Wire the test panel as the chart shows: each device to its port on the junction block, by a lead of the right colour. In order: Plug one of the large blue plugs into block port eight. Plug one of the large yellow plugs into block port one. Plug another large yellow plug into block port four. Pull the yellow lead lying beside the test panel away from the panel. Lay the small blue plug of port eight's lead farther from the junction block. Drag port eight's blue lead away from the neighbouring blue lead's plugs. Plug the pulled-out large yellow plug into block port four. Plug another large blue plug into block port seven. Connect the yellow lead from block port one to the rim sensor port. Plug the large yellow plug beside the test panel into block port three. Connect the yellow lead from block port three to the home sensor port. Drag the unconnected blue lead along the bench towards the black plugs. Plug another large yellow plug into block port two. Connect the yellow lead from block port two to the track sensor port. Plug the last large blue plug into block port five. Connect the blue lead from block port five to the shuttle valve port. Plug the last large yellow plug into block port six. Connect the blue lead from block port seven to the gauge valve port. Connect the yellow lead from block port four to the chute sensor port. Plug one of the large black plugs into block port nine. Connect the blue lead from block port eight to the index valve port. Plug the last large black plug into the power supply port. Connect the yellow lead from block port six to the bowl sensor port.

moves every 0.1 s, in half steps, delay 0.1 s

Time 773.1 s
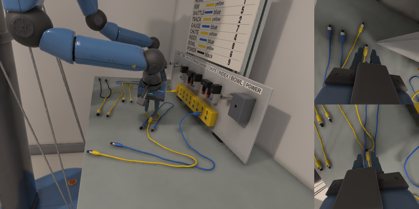C522 R503574426506588547599500487028e423507379 L517575546537591520548500412027e427499499

R502518500500500500491
R504534499
R504546499502502500500
R501542498
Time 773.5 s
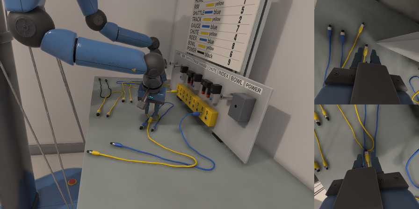C522 R503578426506588547599500487021e425507379 L517575546537591520548500412027e427499499

R500532498500500500500
R500518500
R500508500
hold
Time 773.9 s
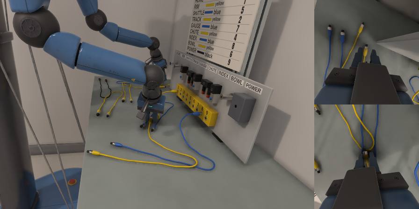C522 R504586426506588548599500486019e427507380 L517575546537591520548500412027e427499499

hold
R500506500500500500481
hold
hold
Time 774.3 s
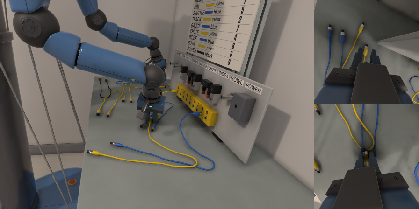C522 R504586426506588548599500486019e427507380 L517575546537591520548500412027e427499499

hold
hold
hold
R500504500
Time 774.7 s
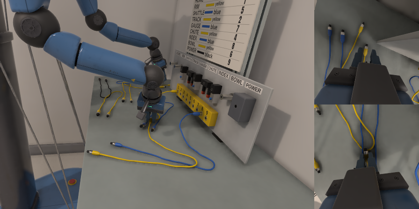C522 R503586426506588548599501486013e427507380 L517574546537591520548500412027e427499499

R500502500
R502496500
R500482500
R500466500
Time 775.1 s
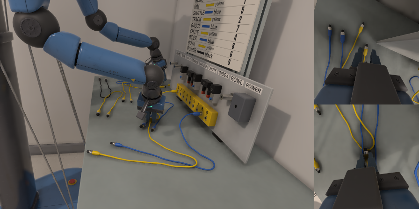C522 R504585426506588548599500486013e426507379 L517575546537591520548500412027e427499499

R500456500
R498456500
R498470500
R500486500
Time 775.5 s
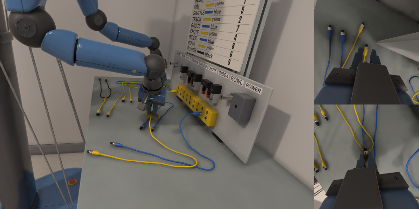C522 R503577426507588548599500486013e424507379 L517575546537591520548500412027e427499499

hold
R500498500
hold
hold
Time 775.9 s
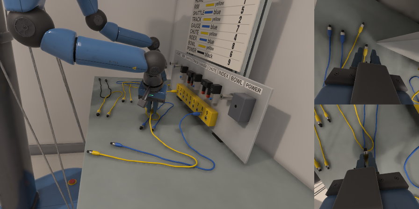C522 R503575426506588548599500486013e424507379 L517575546537591520548500412027e427499499

R500498500500502500500
R500494502500506500500
R501488506500514500500
R502482510498522500500
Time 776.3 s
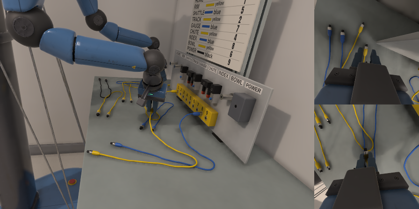C522 R503574426508588547599500483013e423507379 L517575546537591520548500412027e427499499

R508480519498530499500
R514482525500534500500
R522488532500536500500
R529492536498536500500
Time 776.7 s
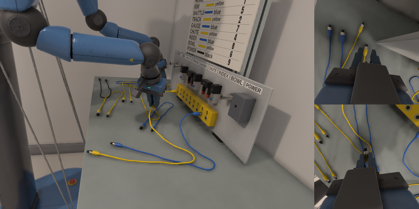C522 R506570431519588543592500460013e421507378 L517575546537591520548500412027e427499499

R531496538498536500500
R531498538500536500500
R531498538500536500500
R530498540500536500500
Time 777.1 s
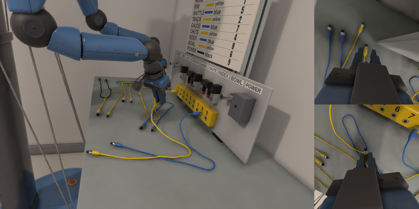C522 R514570440530589534575500434013e427507381 L517575546537591520548500412027e427499499

R530498540500536500500
R530498540500536502500
R532498540500536502500
R531498538500536500500
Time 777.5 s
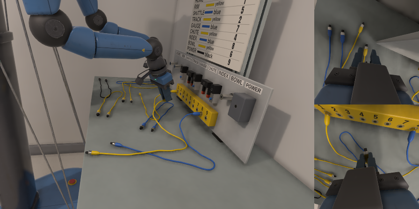C522 R519570448537589526557500418013e433506385 L517575546537591520548500412027e427499499

R529500538500536500500
R529500538500534500500
R530500534500528500500
R533504527500522502500
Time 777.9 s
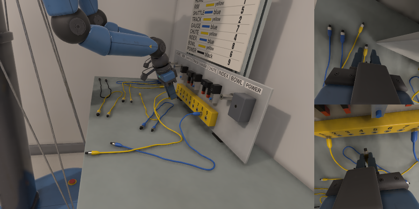C522 R526570457543589515534500406013e441504394 L517575546537591520548500412027e427499499

R533508519500514502500
R529510512
R519508504
R509502502
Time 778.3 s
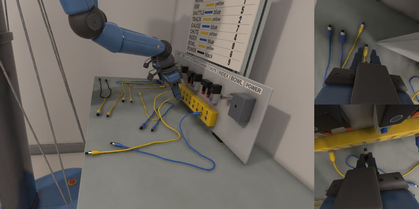C522 R533572461543590512526500403013e449500402 L517575546537591520548500412027e427499499

hold
R500498500
hold
hold
